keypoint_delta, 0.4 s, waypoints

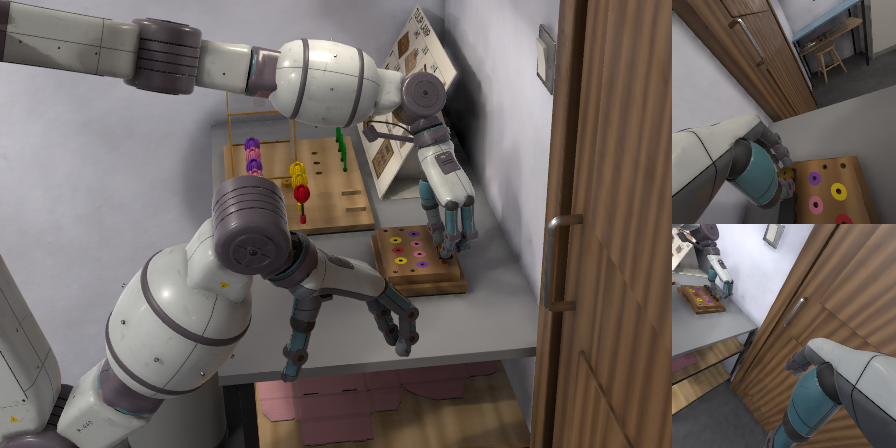R -16 810 1118, 0 100 0, 91 0 42, 119, tips 21 -13 152, 30 130 154, 6 130 155. L 158 987 1680, 0 100 1, -52 0 86, 12, tips 22 -41 152, 33 -76 154, 8 -72 153. Base. Camera 1068, -2 49 87, 100 3 0

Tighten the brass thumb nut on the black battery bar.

R500500500 L500496500490500500507500502t500501500i500499500m500499500 B500500500
